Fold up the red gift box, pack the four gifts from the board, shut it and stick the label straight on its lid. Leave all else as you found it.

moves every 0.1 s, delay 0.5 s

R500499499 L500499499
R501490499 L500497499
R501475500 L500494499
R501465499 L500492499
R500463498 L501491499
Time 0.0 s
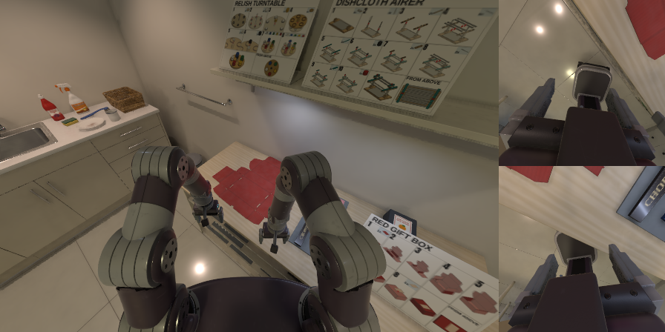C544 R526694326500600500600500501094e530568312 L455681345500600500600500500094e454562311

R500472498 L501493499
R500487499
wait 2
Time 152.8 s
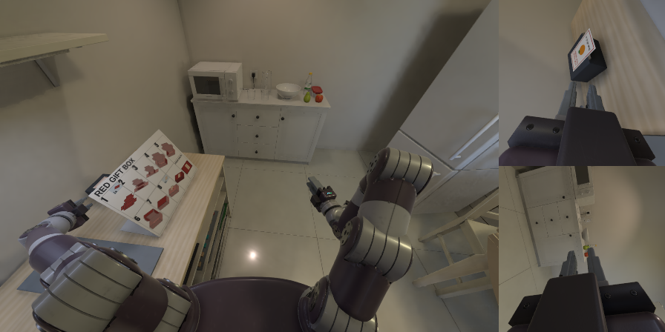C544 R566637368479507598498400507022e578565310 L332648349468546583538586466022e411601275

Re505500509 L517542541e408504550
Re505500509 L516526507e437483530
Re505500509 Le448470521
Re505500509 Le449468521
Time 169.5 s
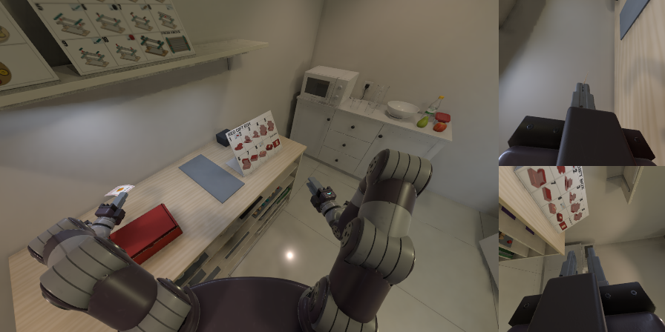C544 R566638368479507598498400507022e578565309 L357656367499500600500600500000e392600289

L522498517500504500500 B499502521
L523499517500505500500 B500502521
L524499518500505500500 B500502521
L525499519500504500500 B499502522
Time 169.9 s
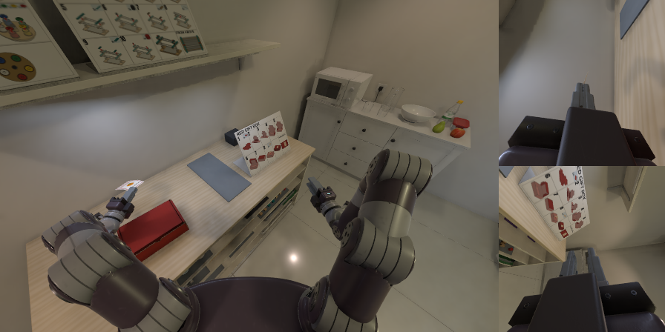C544 R566638368479507598498400507022e578565309 L365656374504500600500600499000e396600294

L525499518500504500500 B499502523
L526498517500505500500 B500502524
L527499518501505500500 B500503524
L528499519501505500500 B500503524
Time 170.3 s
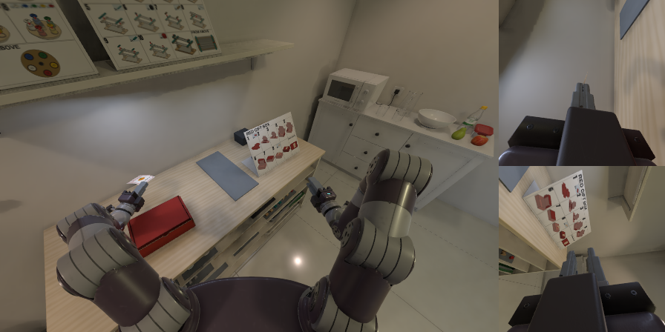C544 R566638368479507598498400507022e578565310 L374656383511501599501600499000e399600300

L528499518500505500500 B499502524
L528499516500505500500 B499502524
L530498515500505500500 B499502524
L530498516500505500500 B500502525
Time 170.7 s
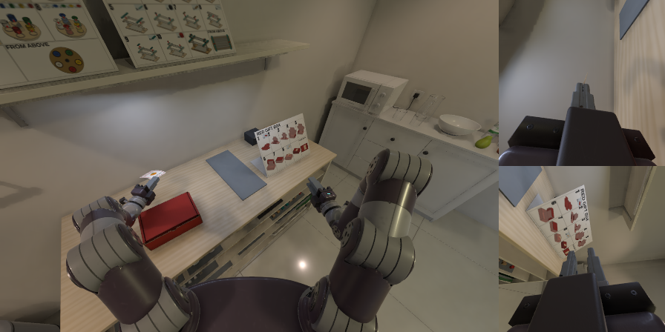C544 R566638368479507598498400507022e578565309 L385656391517501598501600499000e404601305

L531499517500505500500 B500503525
L531499516500505500500 B500503525
L531499514500505500500 B499503525
L531499513500505500500 B499502525
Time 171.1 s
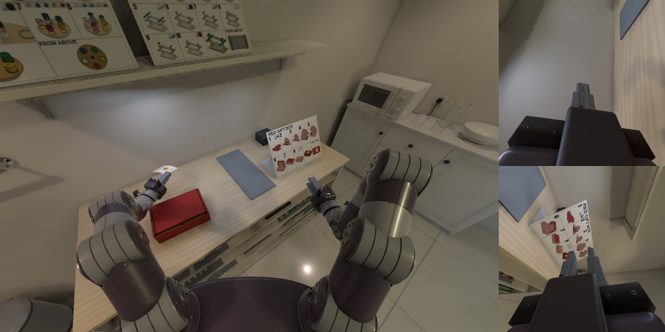C544 R566638368479507598498400507022e578565309 L397656399525500597501600500000e409602310

L532498513500505500500 B499502525
L532499513500505500500 B500502526
L532499513500505500500 B500503525
L532499512500505500500 B499503525
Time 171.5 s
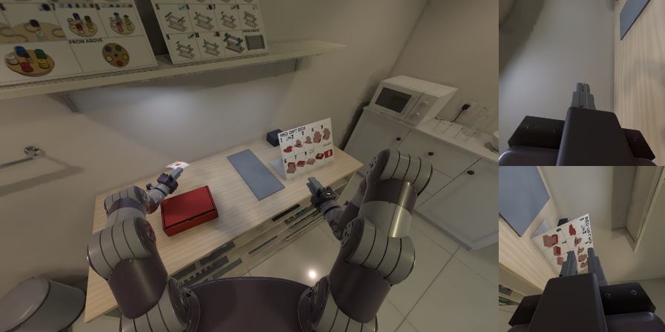C544 R566638368479507598498400507022e578565309 L411656406532500595501600499000e415602315

L532499510500505500500 B499502525
L532498509500505500500 B500502524
L532498509500505500500 B500502524
L532500509500505500500 B499503524
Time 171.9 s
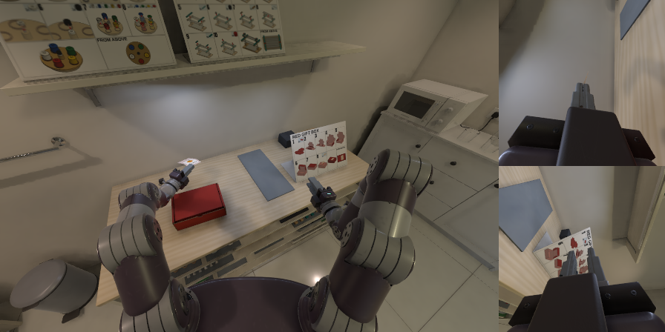C544 R566638368479507598498400507022e578565309 L424656413539500592501600499000e421604320

L531499508500505500500 B499503524
L530498507500505500500 B500502523
L530499506500505500500 B500502523
L531499506501504501500 B499502523
